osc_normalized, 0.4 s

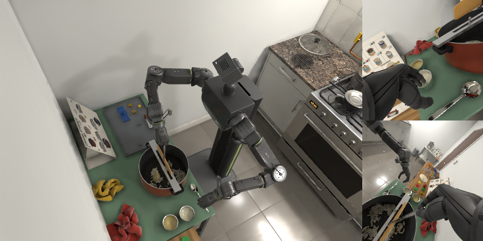R 478 68 394, 0 0 -100, 9 100 0, 0, tips 13 34 104, 14 46 105, 6 38 53, -8 36 47, -19 35 43. L 371 357 123, 0 -24 -97, -100 0 0, 35, tips 13 -15 105, 18 -63 105, 3 -63 105, -10 -64 102, -24 -66 92. Base. Camera 820 720 1620, -33 -49 -81, -88 48 6

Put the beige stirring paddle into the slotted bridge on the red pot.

[0.001, 0.008, -0.052, -0.001, 0.001, 0.014, 1.00, 0.000, 0.000, 0.000, 0.000, 0.000, 0.000, 0.000, 0.000, 0.000, 0.000, 0.000, 0.000, 0.000, 0.000, 0.000, 0.000, 0.000, 0.000, 0.000, 0.000, 0.000, 0.12, 0.000, 0.000, 0.000, 0.000, 0.000, 0.000, 0.000, 0.000, 0.000, 0.000, 0.000, 0.000, 0.000, 0.000, 0.000, 0.000, 0.000, 0.000]
